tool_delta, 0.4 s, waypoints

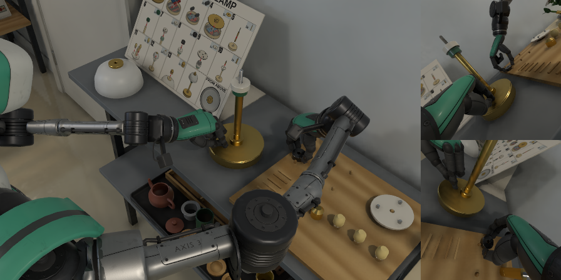R 220 750 715, 0 100 0, -35 0 94, 31, tips 15 23 124, 24 70 125, 6 69 125, -10 40 66, -22 39 60. L 29 749 730, 47 86 20, -79 51 -33, 0, tips 9 -54 119, 16 -58 127, 6 -44 70, -10 -42 61, -21 -40 56. Base. Camera 770, 1 71 71, 100 -1 0

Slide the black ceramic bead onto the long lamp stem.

R497501506500500500483t500503500i500498500m500498500r500500500l500500500 L498510519496500499501t506506504i502516495m500501500r500500499l500500499 B500500500
